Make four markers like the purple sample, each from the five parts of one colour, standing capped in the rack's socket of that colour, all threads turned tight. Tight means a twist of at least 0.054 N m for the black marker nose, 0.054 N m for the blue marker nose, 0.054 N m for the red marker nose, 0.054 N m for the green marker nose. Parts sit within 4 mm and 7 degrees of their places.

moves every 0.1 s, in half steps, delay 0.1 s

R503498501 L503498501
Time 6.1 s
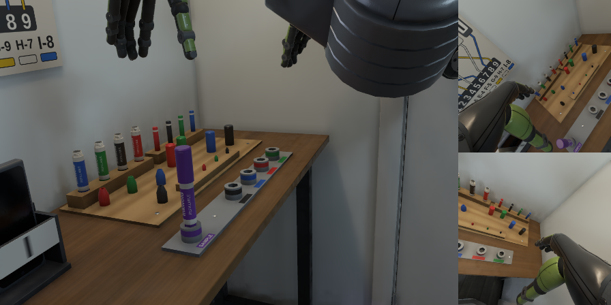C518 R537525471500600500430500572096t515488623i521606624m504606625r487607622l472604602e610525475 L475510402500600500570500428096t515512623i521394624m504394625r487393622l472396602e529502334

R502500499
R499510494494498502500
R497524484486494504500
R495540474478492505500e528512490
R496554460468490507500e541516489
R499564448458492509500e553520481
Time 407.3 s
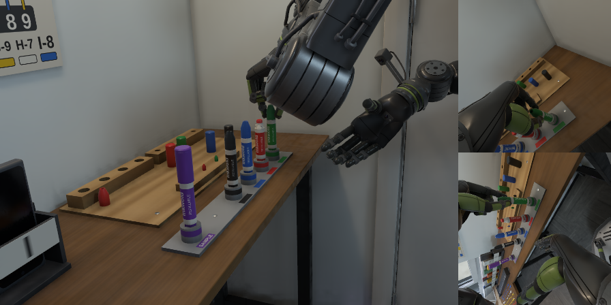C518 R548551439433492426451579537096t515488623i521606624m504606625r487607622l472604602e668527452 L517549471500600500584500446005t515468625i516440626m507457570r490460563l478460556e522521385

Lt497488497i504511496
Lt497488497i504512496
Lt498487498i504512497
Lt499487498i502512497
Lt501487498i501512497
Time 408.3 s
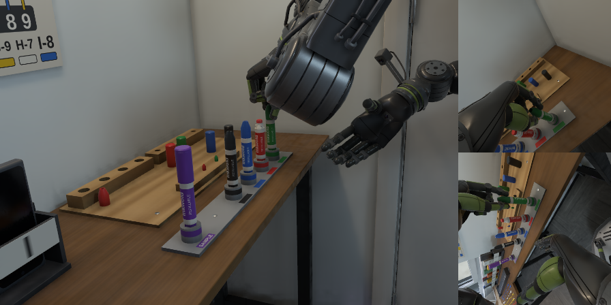C518 R548551439433492426451579537096t515488623i521606624m504606625r487607622l472604602e668527452 L517549471500600500584500446000t502464624i528443626m507457570r490460563l478460556e522521385

Lt509507500i491493500
Lt514506500i488494500
Lt511503500i490498500
Lt506497499i495504499
Lt502490498i499510498
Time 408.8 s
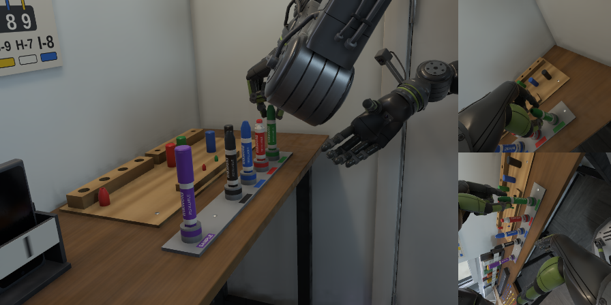C518 R548551439433492426451579537096t515488623i521606624m504606625r487607622l472604602e668527452 L517549471500600500584500446010t515471624i516436626m507457570r490460563l478460556e522521385

Lt501487497i501513497
Lt499489498i502511497
Lt498490498i502511497
Lt497490498i503511497
L503500501t498489498i504512497
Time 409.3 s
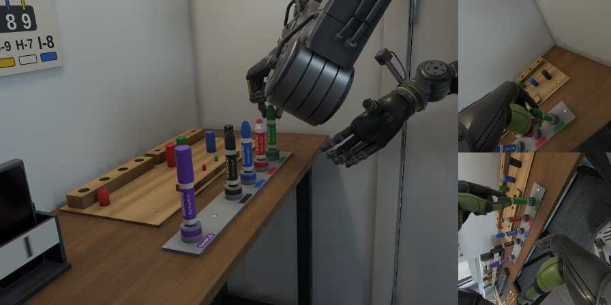C518 R548551439433492426451579537096t515488623i521606624m504606625r487607622l472604602e668527452 L517549471500600500584500446005t514468624i516440626m507457570r490460563l478460556e522521385

Lt498488497
Lt498487497i503512496
Li502512496
Lt500487498i502513496
Li501512497
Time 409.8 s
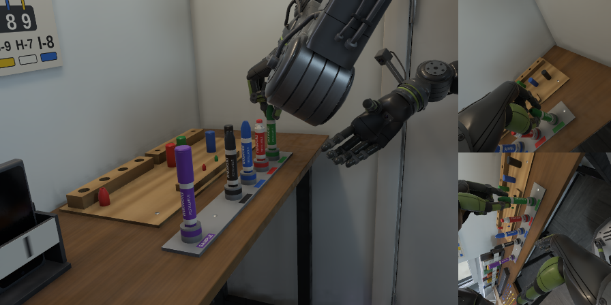C518 R548551439433492426451579537096t515488623i521606624m504606625r487607622l472604602e668527452 L518549471500600500584500446001t508465624i522442626m507457570r490460563l478460556e522521385

Lt497498500i503502500
Lt496501500i504498500
Lt496503500i504497500
Lt500505500i500495500
Lt507507500i494493500
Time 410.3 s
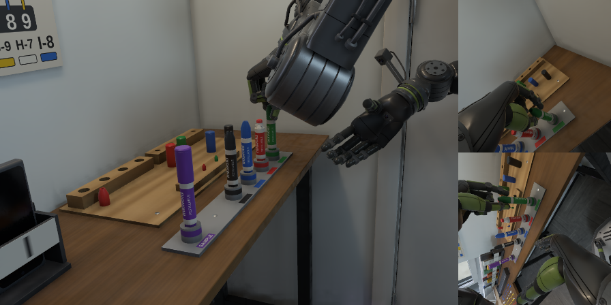C518 R548551439433492426451579537096t515488623i521606624m504606625r487607622l472604602e668527452 L518549471500600500584500446000t501465624i529442626m507457570r490460563l478460556e522521385

L500498500t512507500i488493500
Lt513505500i488496500
Lt508499499i492502499
Lt504493499i498508499
Lt501488498i501513498
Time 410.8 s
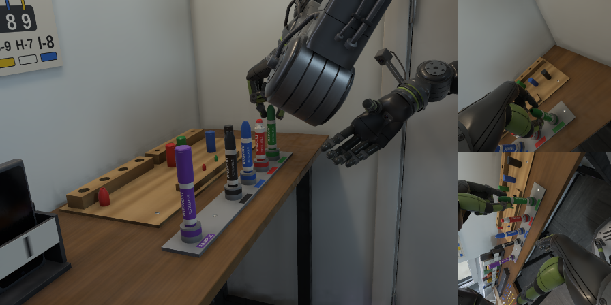C518 R548551439433492426451579537096t515488623i521606624m504606625r487607622l472604602e668527452 L517549471500600500584500446010t516472624i516436626m507457570r490460563l478460556e522521385

Lt498489498i502512497
Lt498490498
Lt498490498i503511497
Lt498489497
Lt498488497i504511497
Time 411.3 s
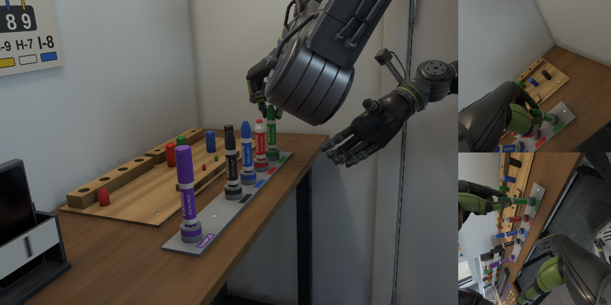C518 R548551439433492426451579537096t515488623i521606624m504606625r487607622l472604602e668527452 L517549471500600500584500446005t514468625i516440626m507457570r490460563l478460556e522521385

Lt498487497i504512496
Lt498487498
Lt500487498i502512496
Lt501487498i500512497
Lt497498500i503503500
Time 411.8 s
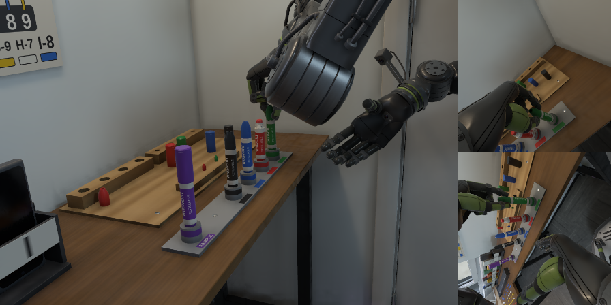C518 R548551439433492426451579537096t515488623i521606624m504606625r487607622l472604602e668527452 L518549471500600500584500446000t507464625i524443626m507457570r490460563l478460556e522521385

Lt495500500i504500500
Lt494501500i505498500
Lt498503500i502496500
Lt504506500i496494500
Lt511507500i490493500
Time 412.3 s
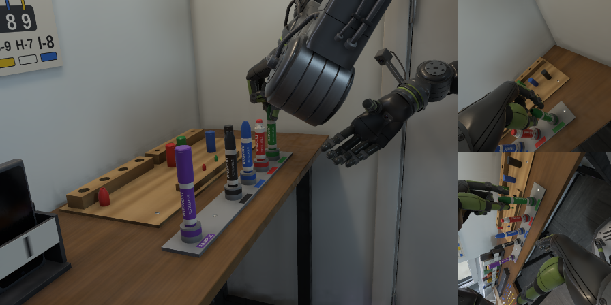C518 R548551439433492426451579537096t515488623i521606624m504606625r487607622l472604602e668527452 L517549471500600500584500446001t501465625i530442626m507457570r490460563l478460556e522521385

Lt513506499i487494500
Lt510502499i491499500
Lt505496499i496505499
Lt502490498i500511498
Lt501487498i501513497
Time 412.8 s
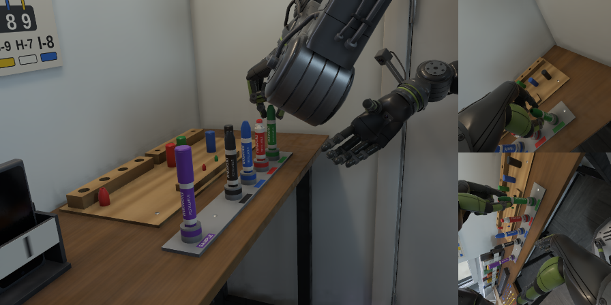C518 R548551439433492426451579537096t515488623i521606624m504606625r487607622l472604602e668527452 L517549471500600500584500446007t516469624i516438626m507457570r490460563l478460556e522521385

Lt498489498
Li502511497
Lt497489497i503511497
Lt497489497i504511497
Lt497488497i505512496
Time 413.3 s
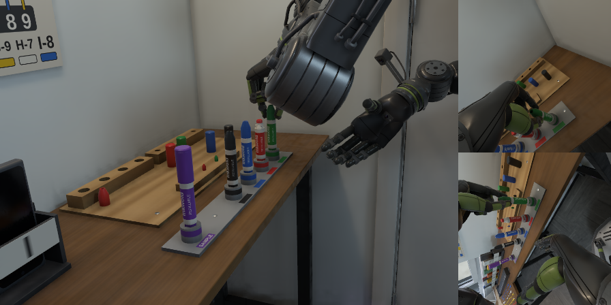C518 R548551439433492426451579537096t515488623i521606624m504606625r487607622l472604602e668527452 L517549471500600500584500446004t514467625i517439626m507457570r490460563l478460556e522521385

Lt497487497i504513496
Lt497487498
Li501512497
Lt499488498
Lt493499499i504497501
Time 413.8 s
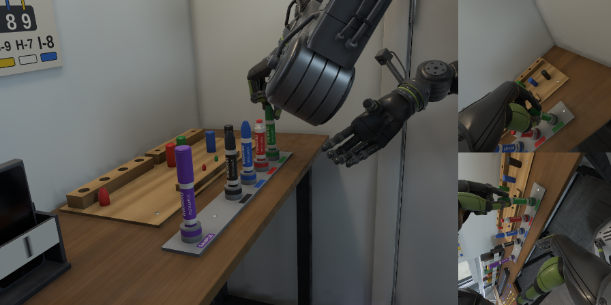C518 R549551439433492427451579537096t515488623i521606624m504606625r487607622l472604602e668527452 L518549471500600501584500446000t510464625i523447625m507457570r490460563l478460556e522521385

Lt491503500i506492502
hold
Lt499505499i500493500
Lt508507500i493493500
Lt513507500i488493500
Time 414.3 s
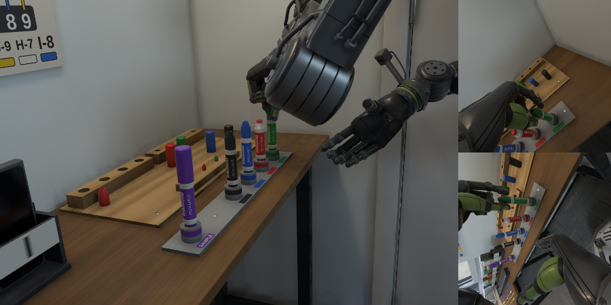C518 R548551439433492426451579537096t515488623i521606624m504606625r487607622l472604602e668527452 L517549471500600500584500446002t502466625i529442626m507457570r490460563l478460556e522521385

Lt512504500i489497500
Lt507498499i493503499
Lt503491498i498509498
Lt501488498i501512498
Lt498489498i502511498
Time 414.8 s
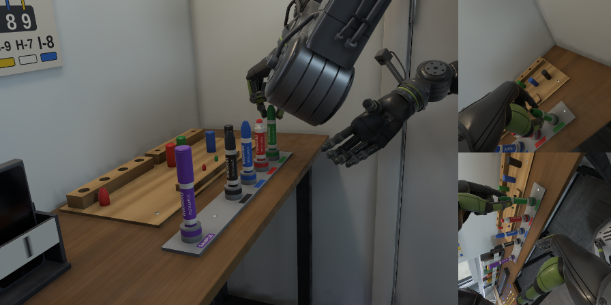C518 R548551439433492426451579537096t515488623i521606624m504606625r487607622l472604602e668527452 L517549471500600500584500446007t516469624i515439625m507457570r490460563l478460556e522521385

hold
L502500499t498490497i503511497
Lt498489497i503511497
Lt498488497i504512496
Lt497488497i504512496
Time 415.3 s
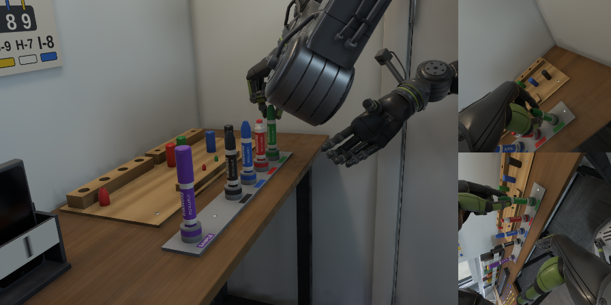C518 R548551439433492426451579537096t515488623i521606624m504606625r487607622l472604602e668527452 L517549471500600501584500446004t514467624i518440626m507457570r490460563l478460556e522521385

Lt496487497i503513496
Lt497487498i501513497
Lt498487498i500512497
Lt494498500i503500501
Lt492502499i505494501
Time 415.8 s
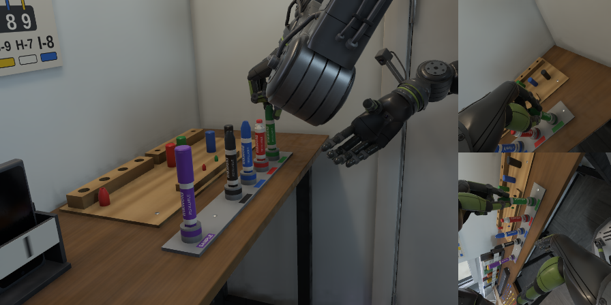C518 R549551439433492427451579537096t515488623i521606624m504606625r487607622l472604602e668527452 L518549471500600500584500446000t509463625i523449625m507457570r490460563l478460556e522521385

Lt492503499i506493501
Lt497504499i502493500
Lt505507500i496493500
Lt511507500i489493500
Lt513505500i488495500
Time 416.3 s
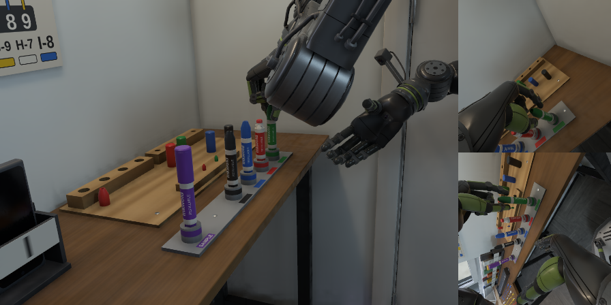C518 R548551439433492426451579537096t515488623i521606624m504606625r487607622l472604602e668527452 L517550471500600500584500446004t503467624i527440626m507457570r490460563l478460556e522521385

Lt509500500i491500500
Lt505494499i497506499
Lt502489498i501512498
Lt501488498i502512498
Lt498490498i502511497
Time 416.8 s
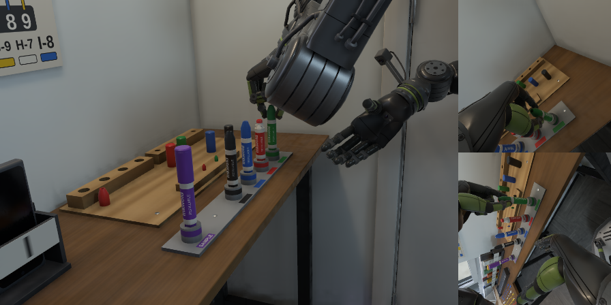C518 R548551439433492426451579537096t515488623i521606624m504606625r487607622l472604602e668527452 L517549471500600500584500446005t516468624i516439625m507457570r490460563l478460556e522521385

Lt497490498i502511497
Lt497489497i503511496
Lt498488497i504511496
Lt497488497
Lt496487498i503513497
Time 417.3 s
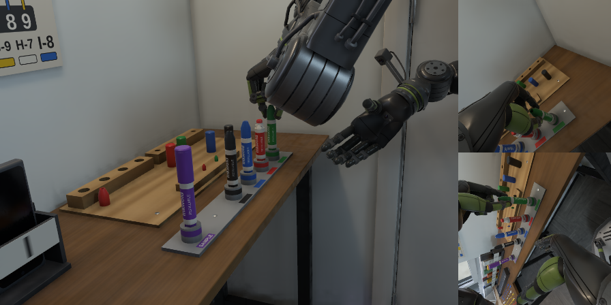C518 R548551439433492426451579537096t515488623i521606624m504606625r487607622l472604602e668527452 L517549471500600500584500446004t514467624i518440626m507457570r490460563l478460556e522521385

Lt497487498i503513497
Lt498486498i502513497
Li500512496
Lt493500499i503498500
Lt491503499i506492501
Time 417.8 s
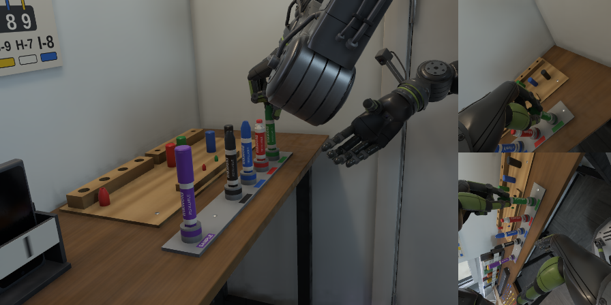C518 R549551439433492427451579537096t515488623i521606624m504606625r487607622l472604602e668527452 L518549471500600500584500446000t509462625i524450624m507457570r490460563l478460556e522521385

Lt493505499i504491502
Lt501506500i499492501
Lt509508500i491493500
Lt513507500i487494500
Lt511503500i490498500
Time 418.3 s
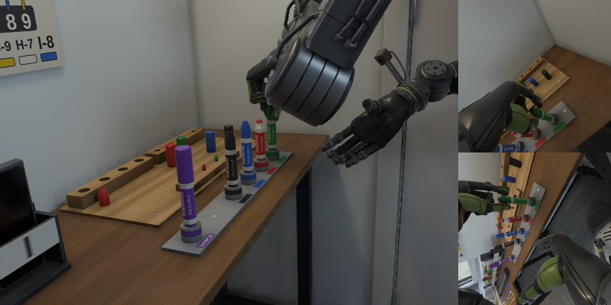C518 R548551439433492426451579537096t515488623i521606624m504606625r487607622l472604602e668527452 L517550471500600500584500446008t508470624i523437626m507457570r490460563l478460556e522521385

Lt506497499i495504499
Lt503490498i500510498
Lt501487498i501513498
Lt498489498
Li502511497
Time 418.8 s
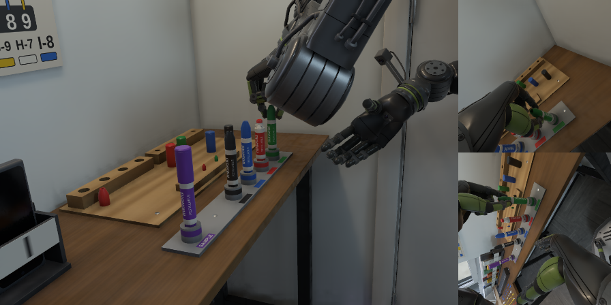C518 R548551439433492426451579537096t515488623i521606624m504606625r487607622l472604602e668527452 L517549471500600500584500446005t516468624i516439626m507457570r490460563l478460556e522521385

hold
Lt499490497i503511496
Lt498489497
Lt498488497i503511496
Li503511497
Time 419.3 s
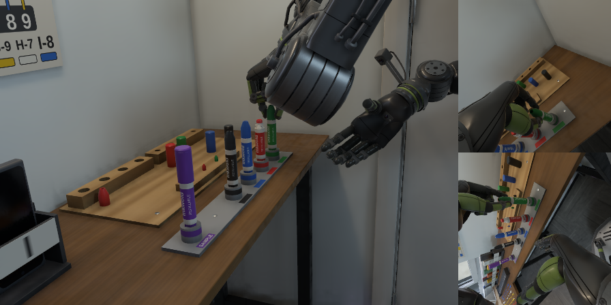C518 R548551439433492426451579537096t515488623i521606624m504606625r487607622l472604602e668527452 L517549471500600500584500446004t513468624i517440626m507457570r490460563l478460556e522521385

hold
Lt498488497
Lt495500500i502501500
Lt494503500i504498500
L500498500t495504500
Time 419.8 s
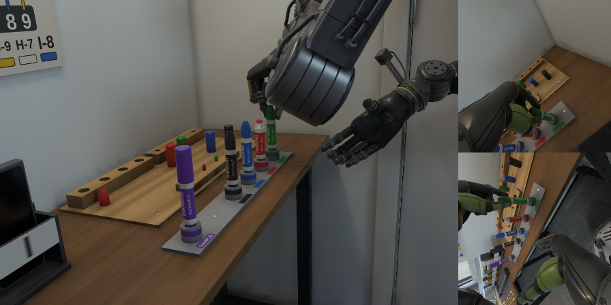C518 R548551439433492426451579537096t515488623i521606624m504606625r487607622l472604602e668527452 L518549471500600501584500446003t511466625i521440626m507457570r490460563l478460556e522521385

Lt499504500i500497500
L500496500t504503500i495497500
Lt508503500i493497500
Lt508502500i493498500
Lt505498499i496502499
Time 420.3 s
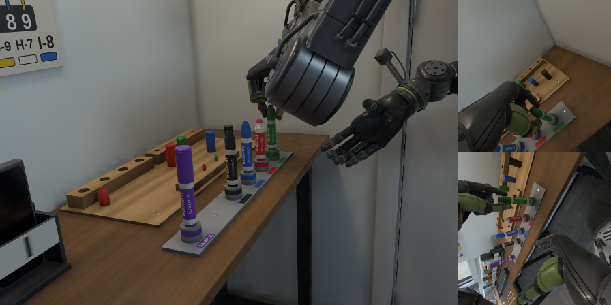C518 R548551439433492426451579537096t515488623i521606624m504606625r487607622l472604602e668527452 L517549471500600500584500446011t513472625i518435626m507457570r490460563l478460556e522521385

Lt502492498i499508498
Lt501487497i501513497
Lt498488498i501512497
hold
Li502511497
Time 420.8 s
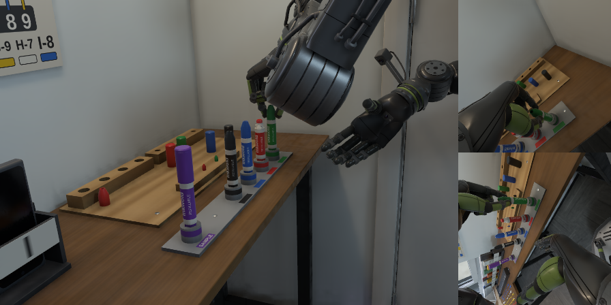C518 R548551439433492426451579537096t515488623i521606624m504606625r487607622l472604602e668527452 L517549471500600500584500446005t516468624i515440626m507457570r490460563l478460556e522521385

hold
Lt499490497i503511497
Lt498490497
hold
hold
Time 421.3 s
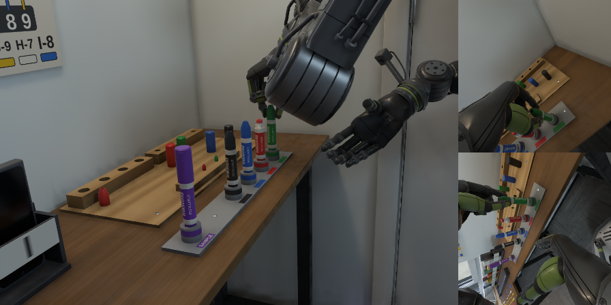C518 R548551439433492426451579537096t515488623i521606624m504606625r487607622l472604602e668527452 L517549471500600500584500446004t515467624i517439626m507457570r490460563l478460556e522521385

Lt498489497i502511496
Lt498500500i502501500
Lt497503500i502498500
Lt496504500i501496500
Lt498504500
Lt501503500i498498500
Lt504502500i497499500
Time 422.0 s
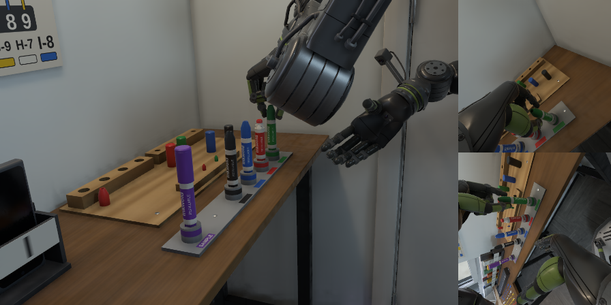C518 R548551439433492426451579537096t515488623i521606624m504606625r487607622l472604602e668527452 L517549471500600500584500446011t512472625i519436626m507457570r490460563l478460556e522521385

Lt505501500i496499500
Lt503498500i497502500
Lt502494499i499506499
Lt501488498i501511498
Lt501487497i502513497
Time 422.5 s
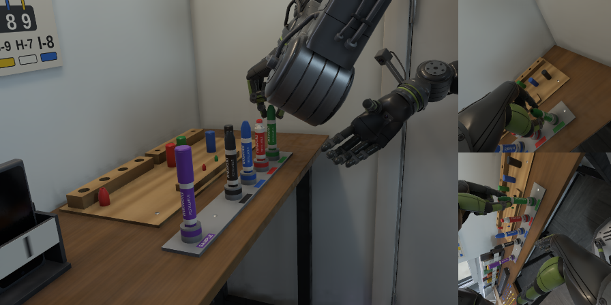C518 R548551439433492426451579537096t515488623i521606624m504606625r487607622l472604602e668527452 L517549471500600500584500446007t516470624i515438626m507457570r490460563l478460556e522521385

Lt498489498
hold
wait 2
Li502511497
Lt498490497
hold
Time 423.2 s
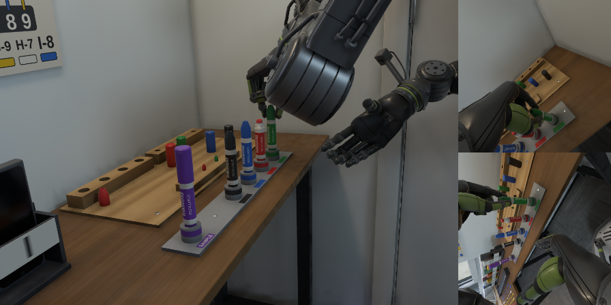C518 R548551439433492426451579537096t515488623i521606624m504606625r487607622l472604602e668527452 L517549471500600500584500446005t515467625i516439626m507457570r490460563l478460556e522521385

Li502511496
hold
Lt499502500i501499500
Lt498505500i501496500
Lt499505500i501496500
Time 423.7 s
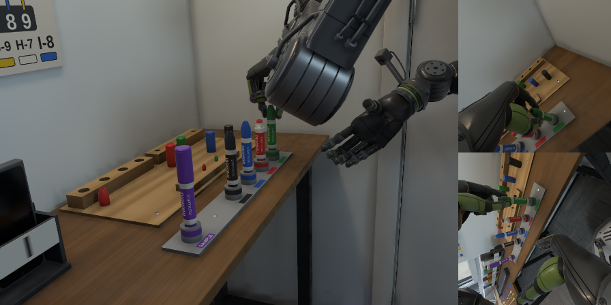C518 R548551439433492426451579537096t515488623i521606624m504606625r487607622l472604602e668527452 L517549471500600500584500446006t514469625i517438626m507457570r490460563l478460556e522521385

Lt500503500i500497500
Lt502501500i498498500
Lt503500500
Lt503499500i498501500
Lt501496499i499504499
Lt501491498i501510498
Lt501487498i502513498
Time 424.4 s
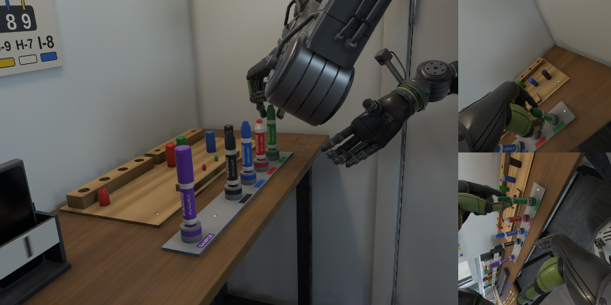C518 R548551439433492426451579537096t515488623i521606624m504606625r487607622l472604602e668527452 L517549471500600500584500446008t516470624i515437626m507457570r490460563l478460556e522521385

Lt498489498i502512498
hold
hold
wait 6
Lt501491497i502509497
Lt500496498i501504498
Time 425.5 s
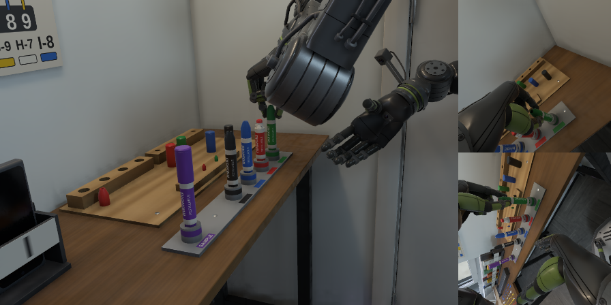C518 R548551439433492426451579537096t515488623i521606624m504606625r487607622l472604602e668527452 L517549471500600500584500446005t515468625i516440626m507457570r490460563l478460556e522521385

Lt499503499i500497499
Lt499505500i500496500
hold
Li500498500
hold
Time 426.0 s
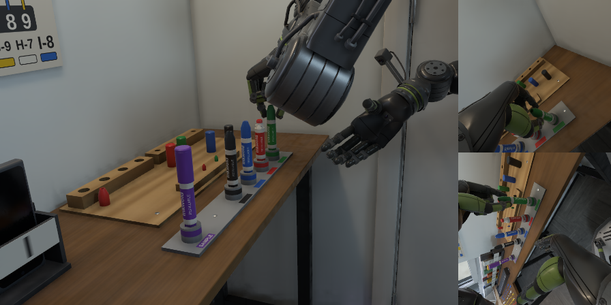C518 R548551439433492426451579537096t515488623i521606624m504606625r487607622l472604602e668527452 L517549471500600500584500446010t515472624i517436626m507457570r490460563l478460556e522521385

hold
Lm500500501
Li499499500m500500502r500500502l500500502
Ll501501503
Lt500504500i499495500m500500502r500500502
L502490499m500500502r500500502l500500502
L502480499m499500502
L501472502
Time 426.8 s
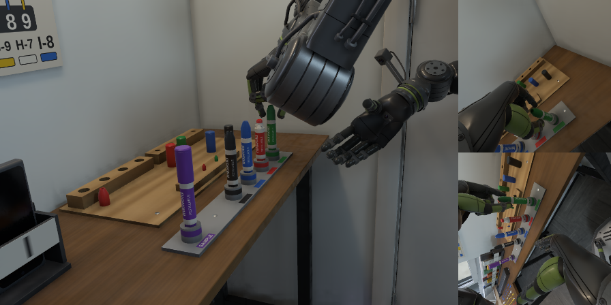C518 R548551439433492426451579537096t515488623i521606624m504606625r487607622l472604602e668527452 L517549471500600500584500446016t515475624i516431626m507457573r490460565l479461559e522521385

L501468502m500500501
L498468501500504500500
L496468500500510500500e479486502
L485474491498512501500
L473482483500514500500
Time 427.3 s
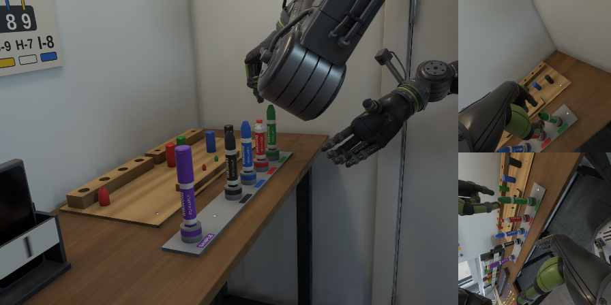C518 R548551439433492426451579537096t515488623i521606624m504606625r487607622l472604602e668527452 L517540471500600500582500442018t515476624i516430626m507457574r490460566l479461560e518518386

L464492477500516500500
L460498474500516500500
L458500473500516500500
L455502472500518500500
L452502469500520500500
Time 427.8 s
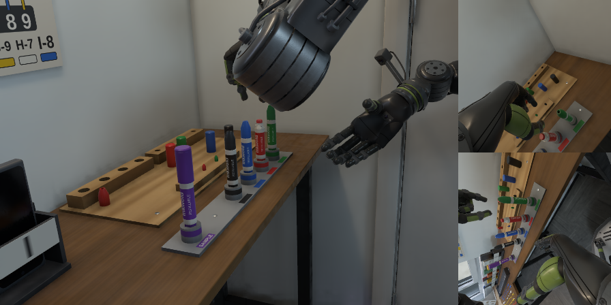C518 R548551439433492426451579537096t515488623i521606624m504606625r487607622l472604602e668527452 L507539465500600500573500432018t515476624i516430626m507457574r490460566l479461560e512513376

L449500468500520500500
L446502467500522500500
L446504467500522500500
L445504465500522500500
L445504463500524500500
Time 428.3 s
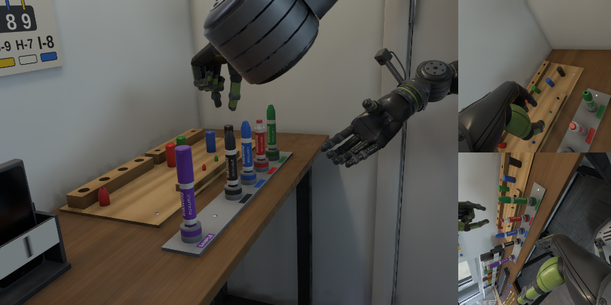C518 R548551439433492426451579537096t515488623i521606624m504606625r487607622l472604602e668527452 L492540456500600500558500419018t515476624i516430626m507457574r490460566l479461560e506502360

L442504462502524499500
L442504462502522499500
L440504463500522500500
L440504463500524500500
L440502463500524500500
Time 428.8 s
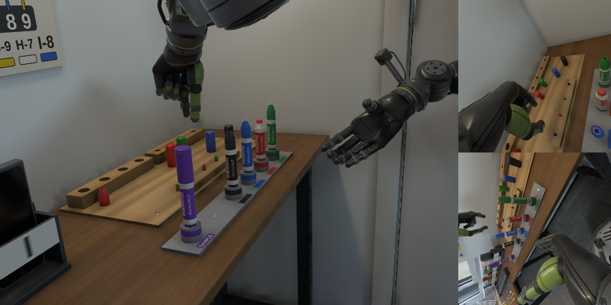C518 R548551439433492426451579537096t515488623i521606624m504606625r487607622l472604602e668527452 L474542445500600500537500407018t515476624i516430626m507457574r490460566l479461560e501486348

L438500464501524502500
L441500465501524502500
L445502463500524500500
L445502465500524500500
L447506468500522500500
